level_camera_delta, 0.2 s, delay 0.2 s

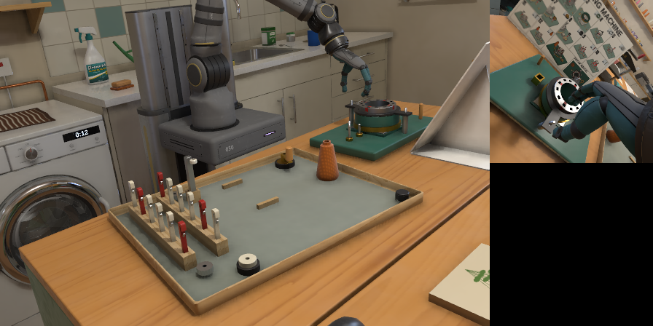R 277 280 1202, -2 100 4, 65 4 -76, 55, tips 12 5 104, 18 72 105, 4 73 105. Base. Camera 1264, -3 36 93, 100 9 0

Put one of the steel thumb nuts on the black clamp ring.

R499501501500500500501t500500500i500500500m500500500 B500500500
